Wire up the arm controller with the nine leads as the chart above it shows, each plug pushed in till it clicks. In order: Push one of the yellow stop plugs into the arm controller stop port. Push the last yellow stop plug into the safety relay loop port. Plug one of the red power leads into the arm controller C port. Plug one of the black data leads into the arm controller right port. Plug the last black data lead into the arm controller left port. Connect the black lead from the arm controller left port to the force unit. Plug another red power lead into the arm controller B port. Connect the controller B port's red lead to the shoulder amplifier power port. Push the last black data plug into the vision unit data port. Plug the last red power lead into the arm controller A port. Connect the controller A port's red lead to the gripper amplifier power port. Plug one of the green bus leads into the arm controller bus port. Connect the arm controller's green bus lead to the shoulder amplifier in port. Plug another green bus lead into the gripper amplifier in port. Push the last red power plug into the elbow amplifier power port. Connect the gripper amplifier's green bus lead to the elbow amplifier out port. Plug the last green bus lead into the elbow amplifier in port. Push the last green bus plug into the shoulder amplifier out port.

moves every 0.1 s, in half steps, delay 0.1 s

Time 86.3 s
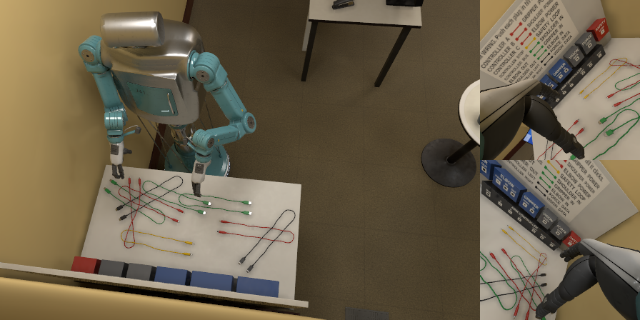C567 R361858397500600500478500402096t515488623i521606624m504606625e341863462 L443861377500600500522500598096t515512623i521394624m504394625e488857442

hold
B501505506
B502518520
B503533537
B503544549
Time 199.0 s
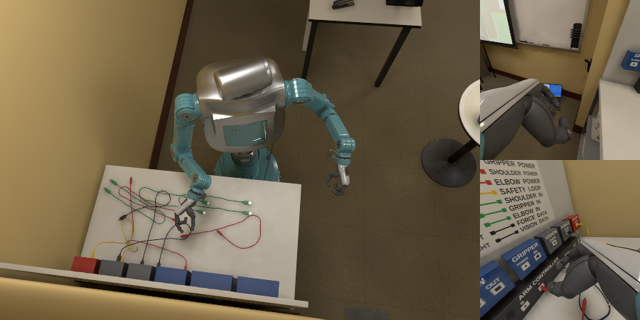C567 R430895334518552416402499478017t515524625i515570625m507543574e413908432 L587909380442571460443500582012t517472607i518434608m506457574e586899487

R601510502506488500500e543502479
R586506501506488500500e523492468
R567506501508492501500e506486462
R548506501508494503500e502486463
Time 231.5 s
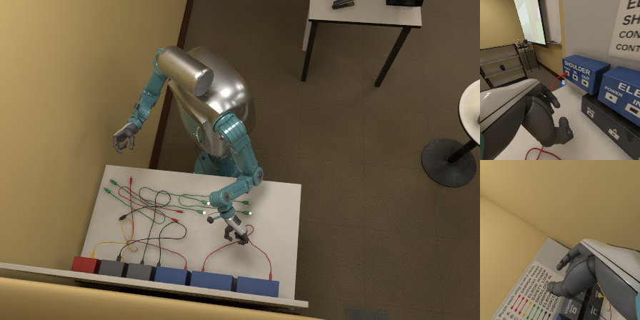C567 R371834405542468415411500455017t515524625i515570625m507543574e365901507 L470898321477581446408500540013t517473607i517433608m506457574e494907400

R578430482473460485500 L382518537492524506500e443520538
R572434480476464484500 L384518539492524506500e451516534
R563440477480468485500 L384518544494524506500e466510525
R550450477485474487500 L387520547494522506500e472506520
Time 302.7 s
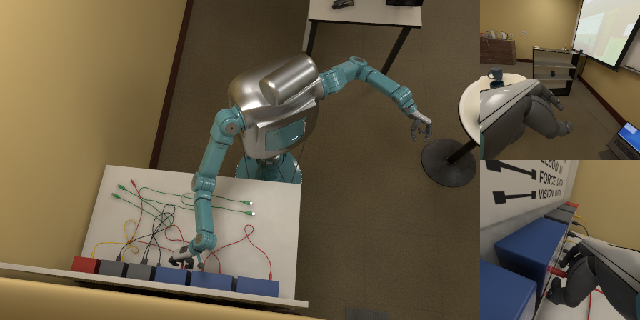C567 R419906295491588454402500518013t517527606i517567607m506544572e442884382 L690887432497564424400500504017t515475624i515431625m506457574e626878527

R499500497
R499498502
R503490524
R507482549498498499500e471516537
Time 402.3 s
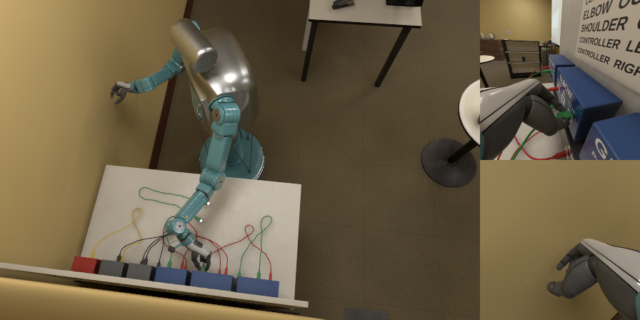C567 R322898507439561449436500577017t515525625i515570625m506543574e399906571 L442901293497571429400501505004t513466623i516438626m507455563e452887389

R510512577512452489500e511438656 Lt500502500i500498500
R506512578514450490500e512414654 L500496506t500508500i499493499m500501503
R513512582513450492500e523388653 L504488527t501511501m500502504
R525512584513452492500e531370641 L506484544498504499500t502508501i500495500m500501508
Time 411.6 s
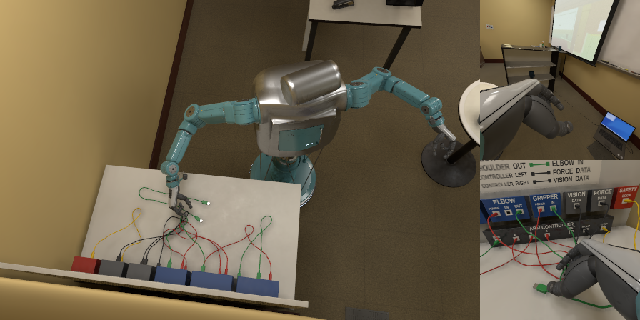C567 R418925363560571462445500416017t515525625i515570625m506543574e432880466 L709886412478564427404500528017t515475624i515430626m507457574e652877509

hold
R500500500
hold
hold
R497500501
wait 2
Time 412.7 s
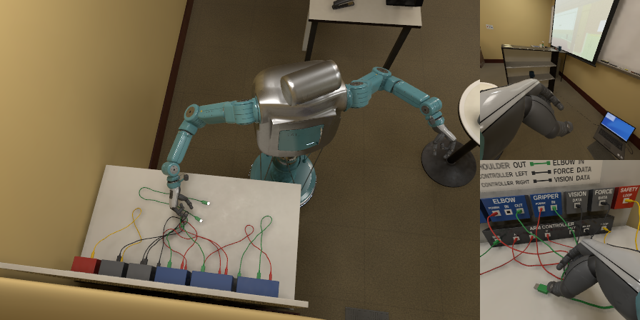C567 R421926360559571461445500417017t515525625i515570625m506543574e432880465 L709886412478564427404500528017t515475624i515430626m507457574e652877509

R551514467
R541528473497502501500
R524542485497504501500e508516488
R505546497
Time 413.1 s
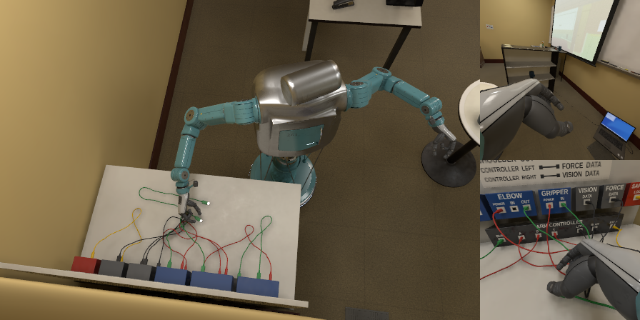C567 R429932355558571459443499418017t515525625i515570625m506543574e432882463 L709886412478564427404500528017t515475624i515430626m507457574e652877509

R492542506
R489538509
R491534509
R492524506
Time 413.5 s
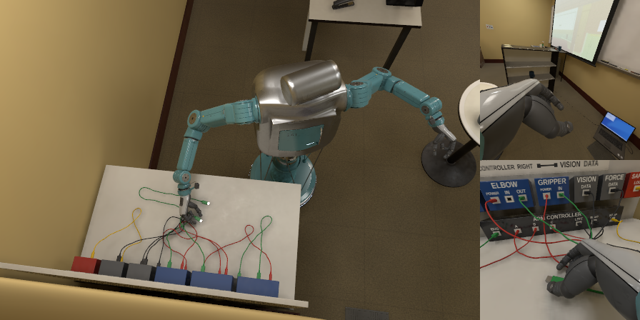C567 R427940356558571459442499418017t515525625i515570625m506543574e436886461 L709886412478564427404500528017t515475624i515430626m507457574e652877509

R494518504
R496510501
R499508502
hold
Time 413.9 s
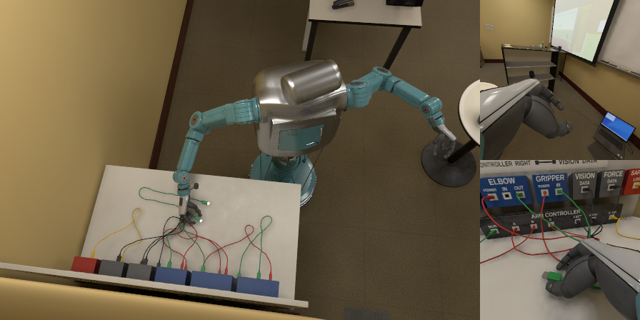C567 R427941357558570458442499418018t517524624i516570625m506543574e437888461 L709886412478564427404500528017t515475624i515430626m507457574e652877509

Rt496500499
Rt497504499i499499500
Rt497505500i499496501
Rt498504500
Rt498504500i500495500
Rt498505500i500492499
Ri500491499
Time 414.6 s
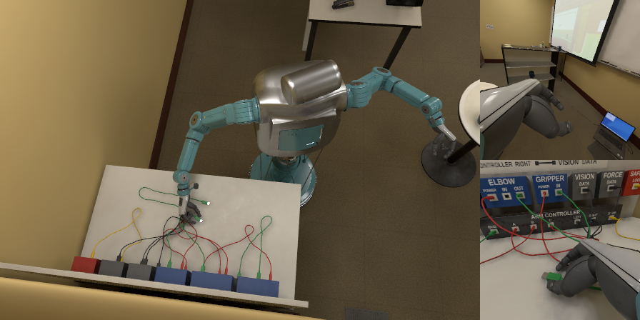C567 R426941356557570458442498418013t517528625i515567626m506543574e437888461 L709886412478564427404500528017t515475624i515430626m507457574e652877509

Rt498505500
Rt498506500i500494500
Rt498506499i501495500
Rt498502499i500497500
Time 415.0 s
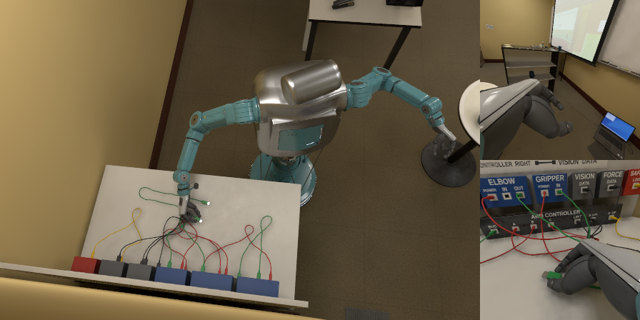C567 R426941356558570458442499418006t517531625i516560626m506543574e437888461 L709886412478564427404500528017t515475624i515430626m507457574e652877509

R502504501t499516495i502485495m500500499
R502482501t501529488i505473487m500500497
R506454502t503538482i507464480
R519424506t503531487i506471485m500500497
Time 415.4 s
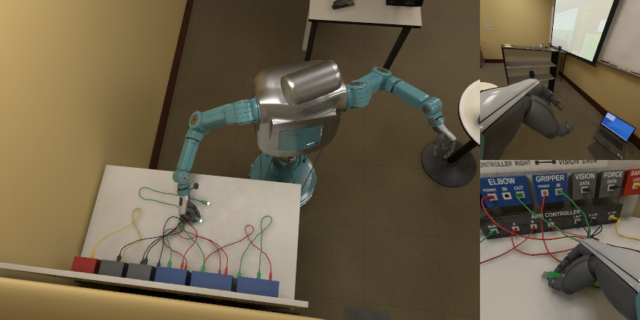C567 R427939357558571459442499418002t516533624i516558626m506543572e435885462 L709886412478564427404500528017t515475624i515430626m507457574e652877509

R539408509t501523491i504478490m500500497
R558406496t502527489i505474488m500500497
R569412477t502530487i505471486m500500497
R570426449501500498500t504533485i506468483m500500497
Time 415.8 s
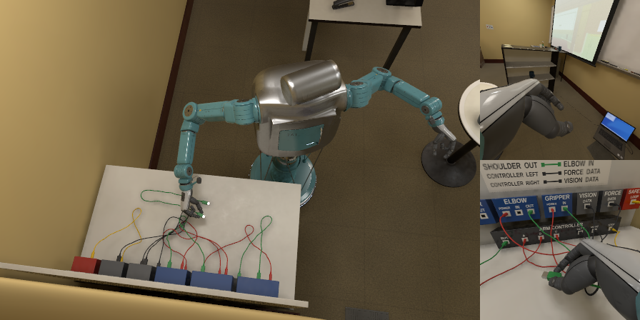C567 R436920357557571459442499418002t515533624i516558626m506544569e430876467 L709886412478564427404500528017t515475624i515430626m507457574e652877509

R564438429501504498500t505536482i507465480m500500497
R553454423501518498500m500500497
R542468425502536501500t505536483m500500497
R532476429502548501500t504532485i506468483
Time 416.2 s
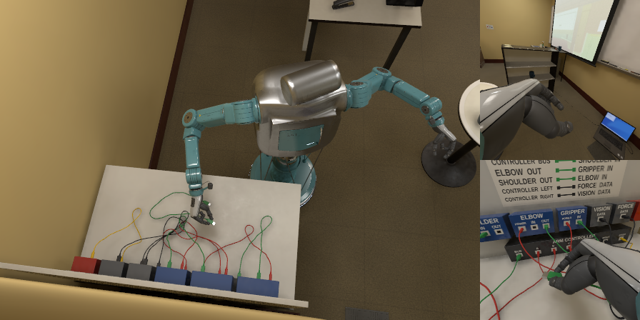C567 R448908342554571455435500424002t515534624i516558626m506544565e433886453 L709886412478564427404500528017t515475624i515430626m507457574e652877509

R525480430499552502500t505535483i507465480m500501498
R522484434501552503500
R520486433502550501500m500501499
R517490432502550501500
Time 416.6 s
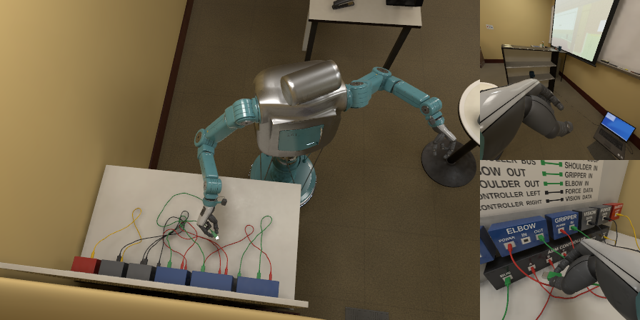C567 R453904327533572439412500453002t515534624i516558626m506545563e448898432 L709886412478564427404500528017t515475624i515430626m507457574e652877509

R515492431501552503500
R513492429501552503500
R511494428502550501500
R508496431502544501500
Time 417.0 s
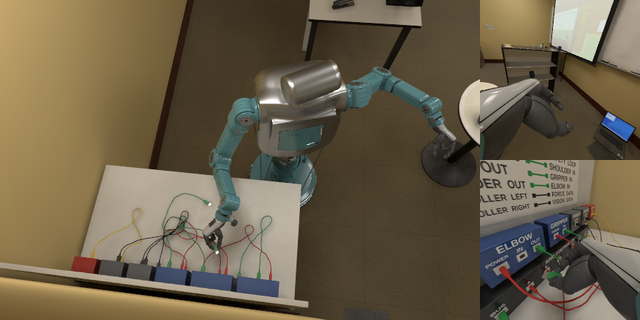C567 R455902312508573432401500489002t515534624i516558626m506545563e466899409 L709886412478564427404500528017t515475624i515430626m507457574e652877509

R504498438502536501500
R499500447502524501500e534464437
R497502459
R495502477500504500500
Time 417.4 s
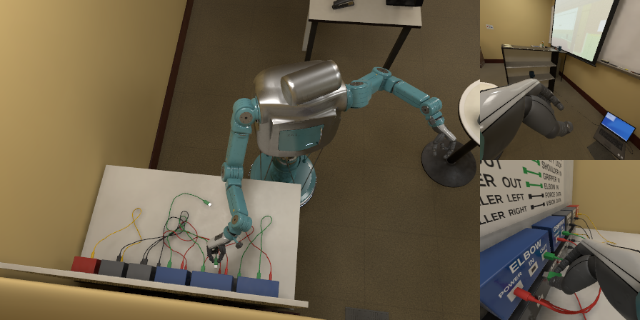C567 R455902299492574433401500512002t515534624i516558626m506545563e474892395 L709886412478564427404500528017t515475624i515430626m507457574e652877509

Rt505533485i506468483
R500500500t504526490i505474488m500500499
Rt503519494i503481493
Rt503518494i503482493
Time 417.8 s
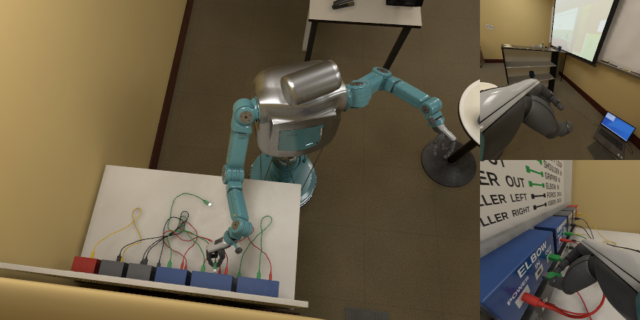C567 R455902297492574433401500513003t515534624i516558626m506545562e475891395 L709886412478564427404500528017t515475624i515430626m507457574e652877509

hold
hold
hold
hold
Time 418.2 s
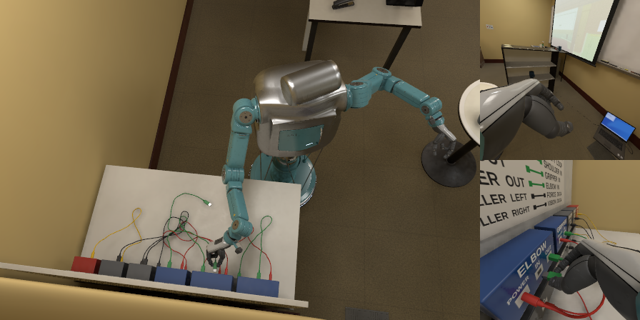C567 R455902297492574433401500513003t516533625i516558626m506545562e475891395 L709886412478564427404500528017t515475624i515430626m507457574e652877509

hold
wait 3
R501496496494508498500
R502494494489514494500
R503496492491512495500
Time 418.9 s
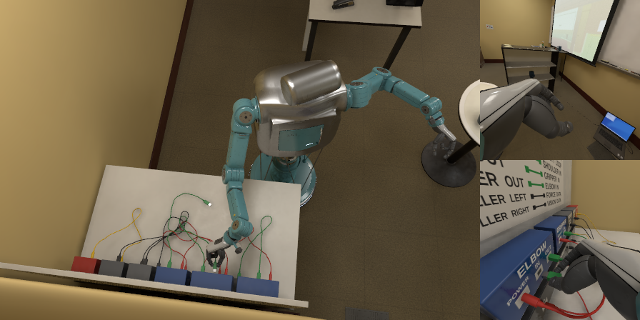C567 R455901297490572431401502516003t516533625i516558626m506545562e476891394 L709886412478564427404500528017t515475624i515430626m507457574e652877509

R500498494
R500500494
R500500494
R501500492
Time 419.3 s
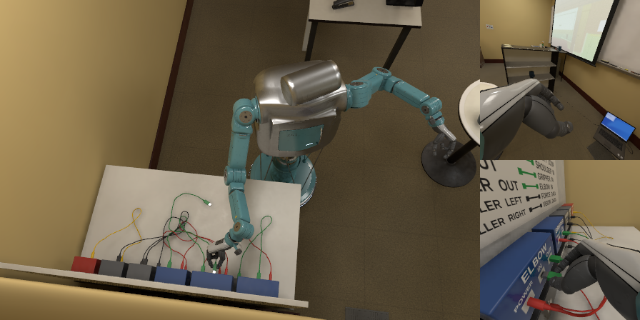C567 R455901295489570430402504520003t516533625i516558626m506545562e477890392 L709886412478564427404500528017t515475624i515430626m507457574e652877509

R501500492
hold
Rt503520493i503480492m500500501
Rt504523492i504476490
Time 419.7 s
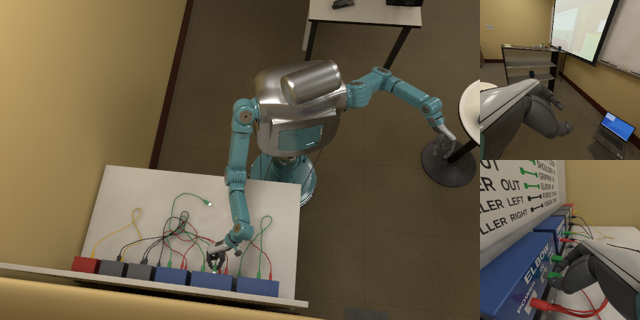C567 R455901294488570430402504520003t515534624i516559626m506545562e477889392 L709886412478564427404500528017t515475624i515430626m507457574e652877509

Rt504527490i505473488
R499500496t505531486i506469484
R501500492500502500500t506534484i507466481
R500500487t506535483i507464480
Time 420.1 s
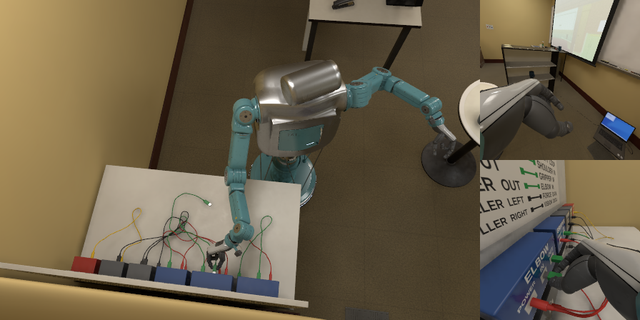C567 R455901294488571430402504520003t515534625i516558626m506545563e478889391 L709886412478564427404500528017t515475624i515430626m507457574e652877509

R500498487
R501498485i507465480
R501498484
R502498482498500499500
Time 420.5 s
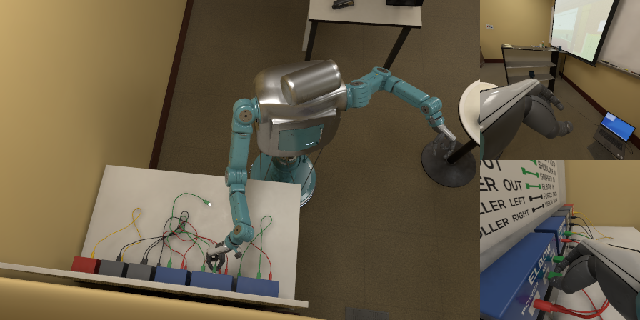C567 R455901293487571431402503521002t515535624i516558626m506545563e479887390 L709886412478564427404500528017t515475624i515430626m507457574e652877509

R502498482
R501500479
R501498479
R501498479
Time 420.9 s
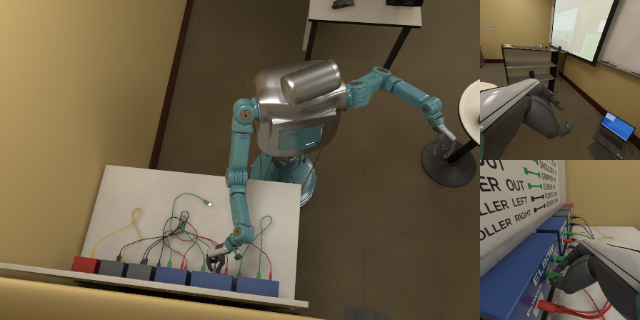C567 R455901291487571431402504522002t513535624i516559626m506545563e479886388 L709886413478564427404500528017t515475624i515430626m507457574e652877509

R503498478
R504498482t507534483
R501502492
R498506499
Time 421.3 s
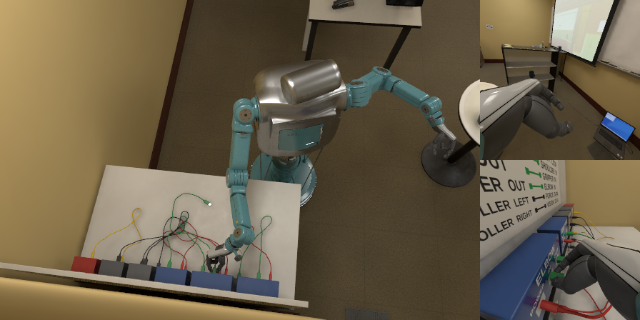C567 R455900291487571431403504522001t511536623i515560626m506545563e479886388 L709886413478564427404500528017t515475624i515430626m507457574e652877509

R497506503
R499504504
hold
hold
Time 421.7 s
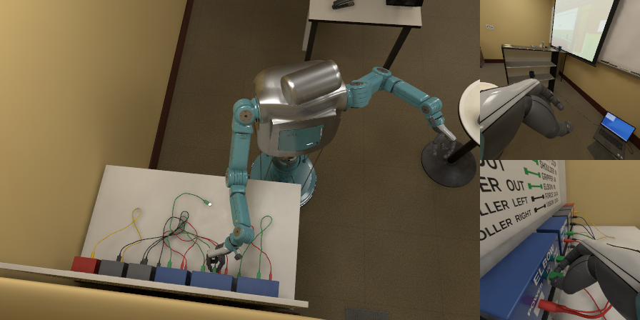C567 R455901291488570430402504521001t512536624i516559626m506545563e479887389 L709886412478564427404500528017t515475624i515430626m507457574e652877509

Rt506531486i506467483
Rt505528488i505470485
Rt504523491i504475489
Rt501508498i501491498
Rt500500499i500501500
Rt500499500i500501500
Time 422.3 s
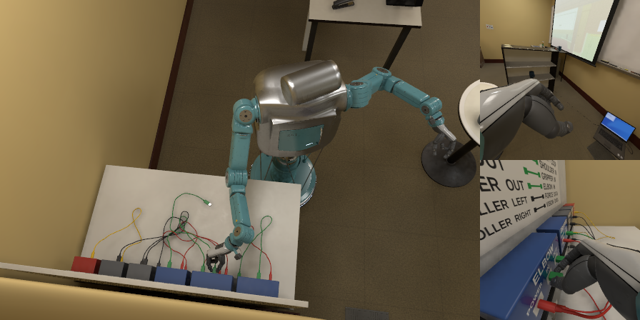C567 R455901291488570430402504521003t513534624i516560626m506545563e479887389 L709886412478564427404500528017t515475624i515430626m507457574e652877509

Rt500499499i500502499
Rt500499500i500502500
Rt500495500i499505500m500500502
Rt501490500i499509499m500501504
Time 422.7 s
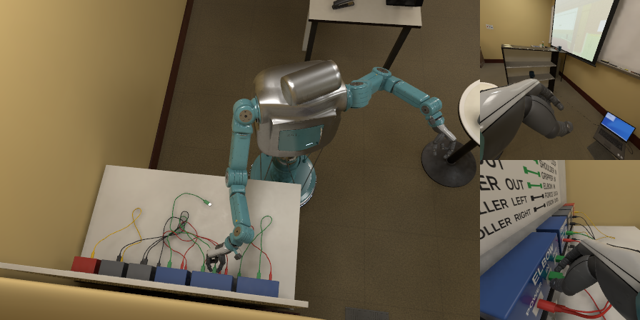C567 R455901291488570430402504521007t513532624i516563626m506545563e479887390 L709886412478564427404500528017t515475624i515430626m507457574e652877509

Rt502491500i499507499m500500505
Rt502495500i499504499m500499507
hold
Rt501501500m500500503
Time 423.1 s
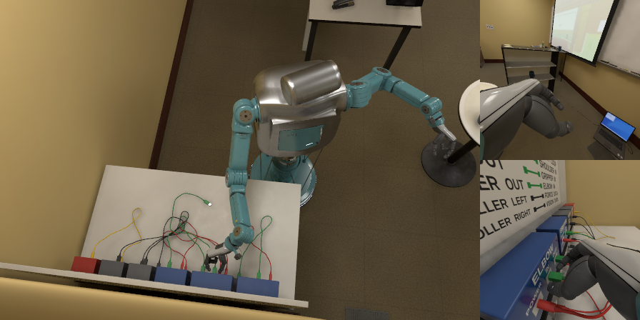C567 R455901291488570430402504521019t514524624i515570625m507544569e479887390 L709886412478564427404500528017t515475624i515430626m507457574e652877509

Rm500500502
Ri500499500m500500503
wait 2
R501500503
R503492524
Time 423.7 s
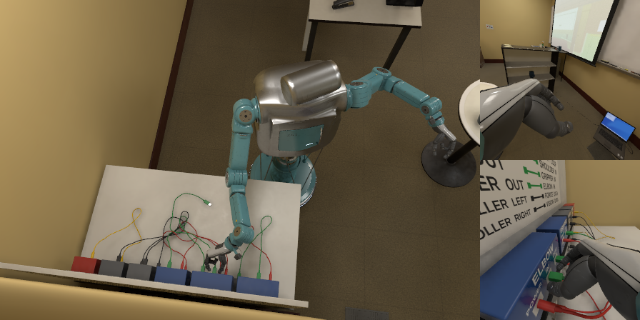C567 R455901292488570430402504521017t515525624i515569625m507544574e479887390 L709886412478564427404500528017t515475624i515430626m507457574e652877509

R504482550500498500500
R502472570500482500500e460542556
R494470580500464500500e436544578
R485478583502452501500e420538594
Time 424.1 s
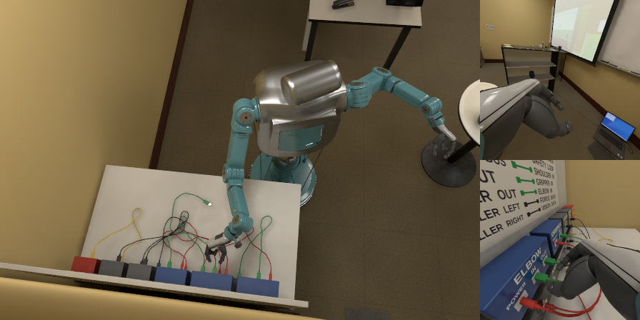C567 R455896305497570429400504508017t515525624i515569625m507544574e471895401 L709886412478564427404499528017t515475624i515430626m507457574e652877509

R479488582502448501500e415528602
R474496578501446503500
R469502574499444502500
R466506569500444500500
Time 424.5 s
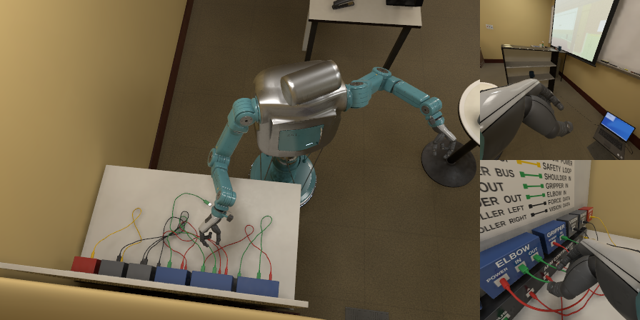C567 R451895322523571433405503470017t515525624i515569625m507544574e453899424 L709886412478564427404500529017t515475624i515430626m507457574e652877509

R467510567500444500500
R467512567499446502500
R465516566499446502500
R464518564500446500500
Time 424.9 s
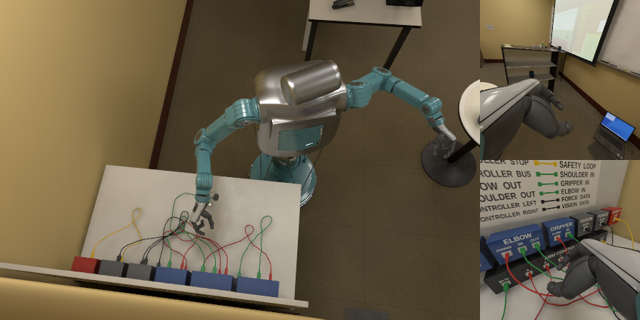C567 R445898337547571448425501434017t515525624i515569625m507544574e439892446 L709886412478564427404500529017t515475624i515430626m507457574e652877509

R462520563500446500500
R459522564498446499500
R458526570498448499500
R456532580498458499500
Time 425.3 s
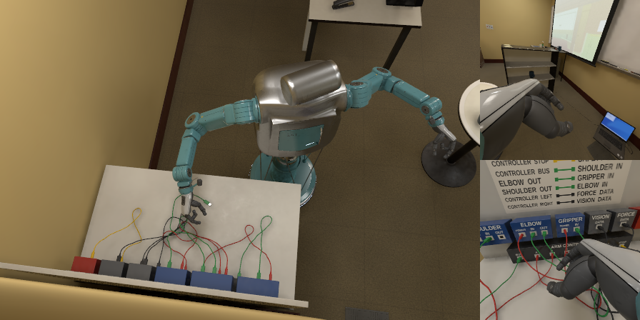C567 R436903352563571469455501411017t515525624i515569625m507544574e432882458 L709886412478564427404500528017t515475624i515430626m507457574e652877509

R454538588500470500500
R454548594500484500500
R455556597
R463562585
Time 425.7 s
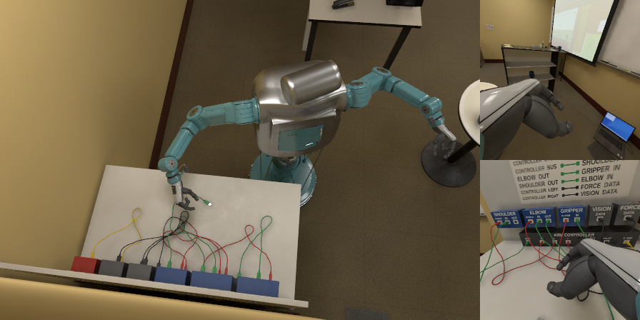C567 R426912372567571477467500405017t515525624i515569625m507544574e436884468 L709886412478564427404500528017t515475624i515430626m507457574e652877509

R476564566
R494558536
R509546511
R511526499
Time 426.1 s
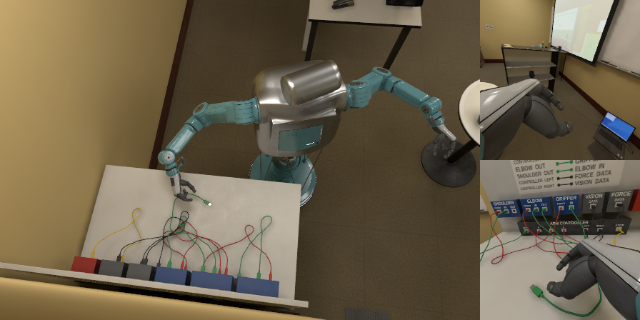C567 R424924381567571477468500405017t515525624i515569625m507544574e441888471 L709886412478564427404500528017t515475624i515430626m507457574e652877509

hold
hold
R500500500
R504502499500502500500
R522504497500512500500
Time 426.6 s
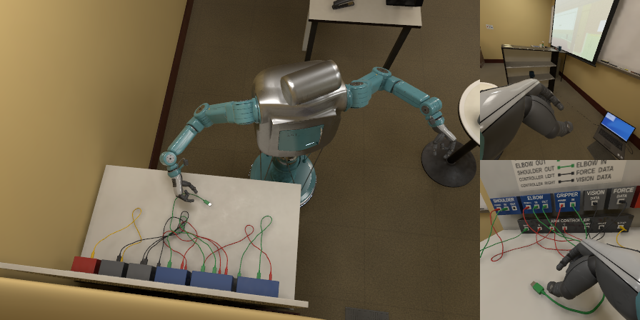C567 R425925381567571477467500406017t515525624i515569625m507544574e442888472 L709886412478564427404500528017t515475624i515430626m507457574e652877509

R542510493500524500500
R554518491500532500500
R553528492500534500500
R538540494500528500500
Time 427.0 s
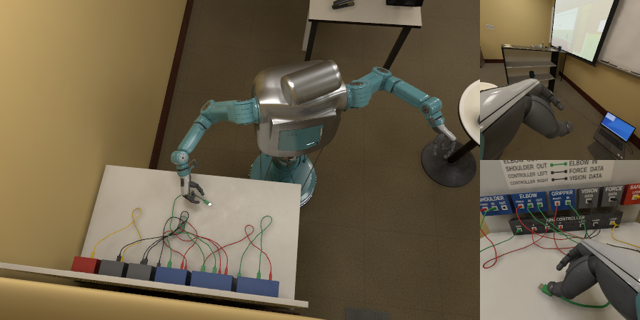C567 R434929379560571464448501414017t515525624i515569625m507544574e453892479 L709886412478564427404500528017t515475624i515430626m507457574e652877509

R520548496498520499500
R509548499498510499500
R502542501500504500500
R500532500
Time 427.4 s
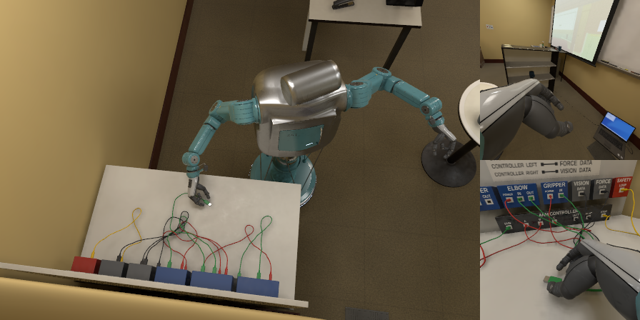C567 R437939378557571458440500420017t515525624i515569625m507544574e460896480 L709886412478564427404500528017t515475624i515430626m507457574e652877509

R500524500
R500514500
hold
Rt499502500i500498500
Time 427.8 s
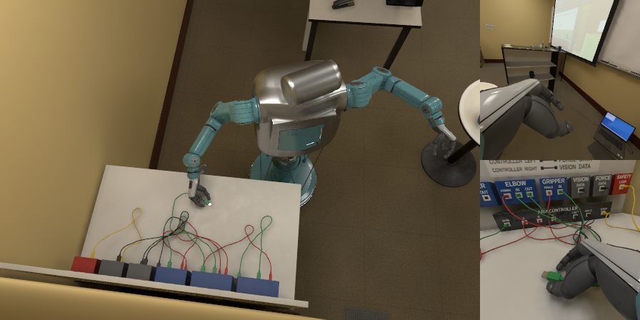C567 R437941378557570457440500420017t517524624i516568625m507544574e460897479 L709886412478564427404500528017t515475624i515430626m507457574e652877509

Rt499507499i500493499m500500498
Rt500514497i502487497m500500497
Rt501525492i503476492
Rt502531487i505470486m500500497
Rm500500497
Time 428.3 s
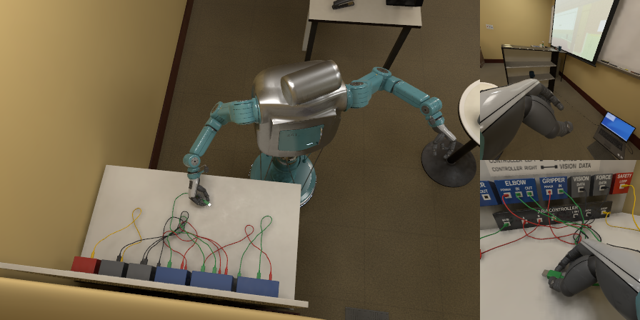C567 R437942378557571457440500420002t517534622i516559623m507544571e460897479 L709886412478564427404500528017t515475624i515430626m507457574e652877509

Rt502527488i505473487m500500497
Rt502527488m500500497
Rm500500497
Rm500500497
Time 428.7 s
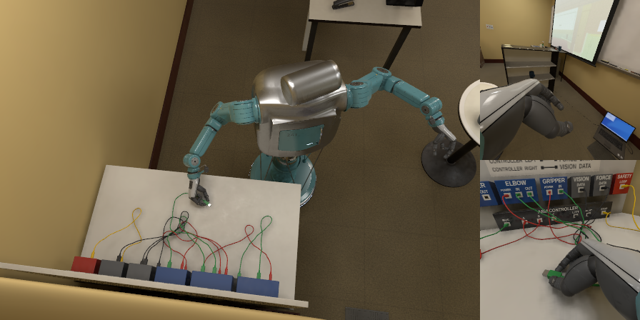C567 R437942377557571457440500420002t517535622i516559623m507544567e460897479 L709886412478564427404500528017t515475624i515430626m507457574e652877509

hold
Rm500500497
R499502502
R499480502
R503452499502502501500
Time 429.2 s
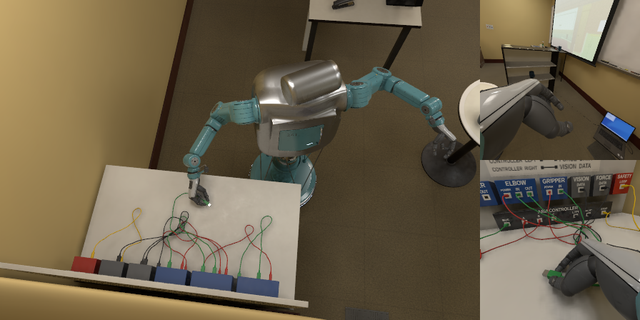C567 R437940378557571458440500420002t517535622i516559623m507544563e460897479 L709886412478564427404500528017t515475624i515430626m507457574e652877509

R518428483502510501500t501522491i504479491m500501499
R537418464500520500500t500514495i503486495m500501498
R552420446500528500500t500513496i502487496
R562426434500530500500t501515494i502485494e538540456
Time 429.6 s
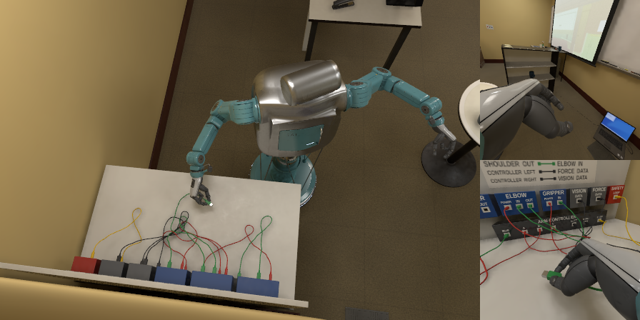C567 R444924371550571451430500428001t516536622i517558623m507545562e463899479 L709886412478564427404500528017t515475624i515430626m507457574e652877509

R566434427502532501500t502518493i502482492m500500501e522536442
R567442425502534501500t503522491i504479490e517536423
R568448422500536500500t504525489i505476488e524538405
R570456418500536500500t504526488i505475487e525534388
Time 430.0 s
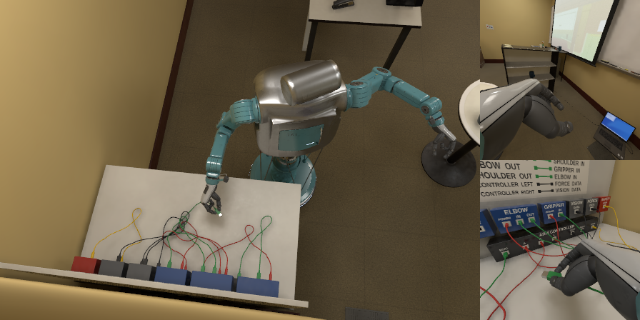C567 R458912354537572441415501447000t516536622i517558623m507545562e468907463 L709886412478564427404500528017t515475624i515430626m507457574e652877509

R570462416501536503500t504529487i505472486e523524375
R571466414501536503500e524512365
R572472412502536501500e528500360
R573478408502534501500e532486359
